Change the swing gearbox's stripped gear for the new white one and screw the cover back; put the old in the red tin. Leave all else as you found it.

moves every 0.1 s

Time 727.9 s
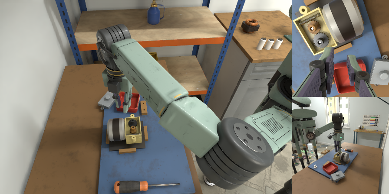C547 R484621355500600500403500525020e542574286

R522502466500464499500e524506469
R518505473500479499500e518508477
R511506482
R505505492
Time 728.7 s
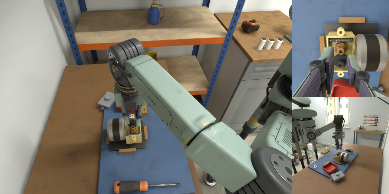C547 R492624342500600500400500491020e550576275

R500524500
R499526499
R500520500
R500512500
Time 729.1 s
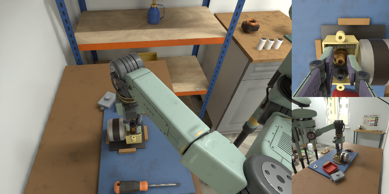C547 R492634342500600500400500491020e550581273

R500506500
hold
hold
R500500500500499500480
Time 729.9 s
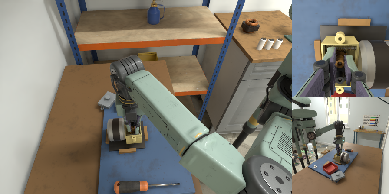C547 R492635342500600500400500490012e549581273

hold
R501499500
R501493500
R501486500
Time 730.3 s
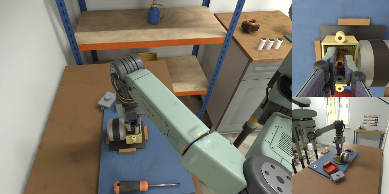C547 R492633342500600500400500490011e550581273

R501478501
R501475501
R500483500
hold
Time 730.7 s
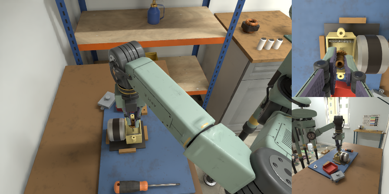C547 R492625342500600500400500490011e550577274

R499500500
hold
R499499503
R496497518
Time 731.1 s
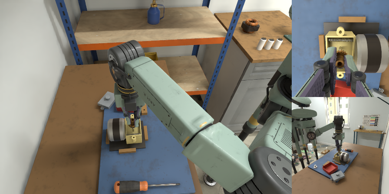C547 R492625344500600500400500490011e550577275

R493496536
R491498549
R490502553
R489507552
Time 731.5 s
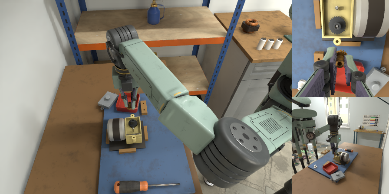C547 R488625364501600500400501490011e539575288

R490510550
R491515545
R493519537
R495518523
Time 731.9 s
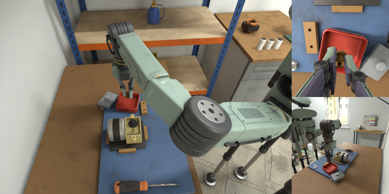C547 R485631382501600500400501490011e530577303

R498514510
R499508503
hold
hold
hold
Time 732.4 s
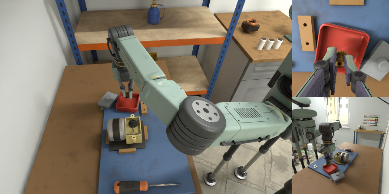C547 R484634384500600500400500490011e528579305

R500511500
R500522500
R500525500
R500519500
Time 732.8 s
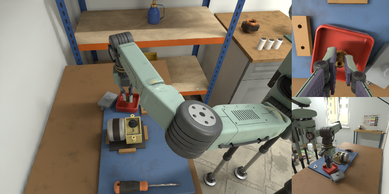C547 R484641384500600500400500490011e527582304

R501512499
R500506500500500501514
hold
R500500500
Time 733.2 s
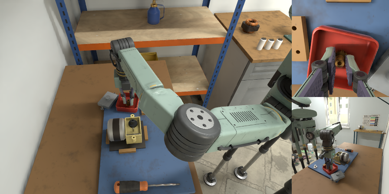C547 R484645384500600500400500490019e527584304

hold
hold
hold
R500489500
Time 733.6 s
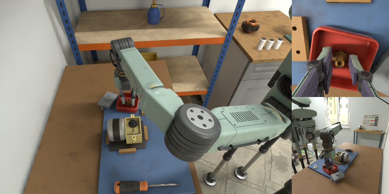C547 R484644384500600500400500490025e527584304

R502478501
R514474507
R528478513
R538485518e501496502
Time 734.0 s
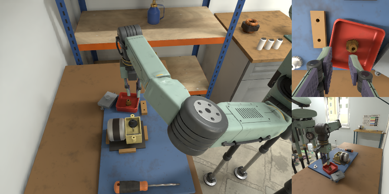C547 R492634387499600500400499490025e529578304

R544492520e496505504
R544498520
R540501519
R530504514
